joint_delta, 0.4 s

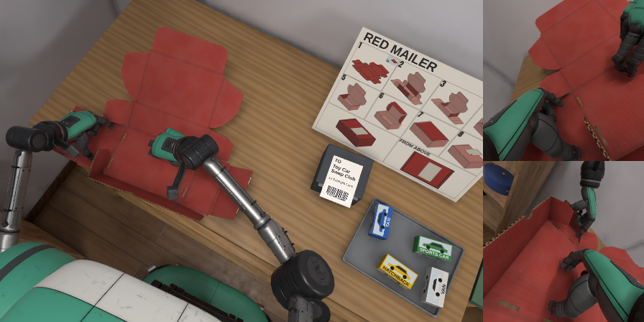R joints 60 -3 -69 76 55 -61 -26, 439 221 26, 14 1 -99, 0 100 1, 64, tips 16 6 124, 24 85 125, 6 86 125, -10 40 66, -22 39 59. L joints -10 28 33 115 51 -74 -9, 405 425 16, 2 -17 -99, -100 -4 -1, 59, tips 16 5 124, 15 -94 126, 6 -44 74, -10 -40 66, -21 -39 60. Torso joints 226. Base. Camera 200 -77 960, 31 13 -94, 43 -90 2

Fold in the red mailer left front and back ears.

R475567545610476449679516t499493500i499509500m500509500r500500499l500500500 L498493494486498513489485t499494501i500499500r500500500l500500500 T499 B500500500
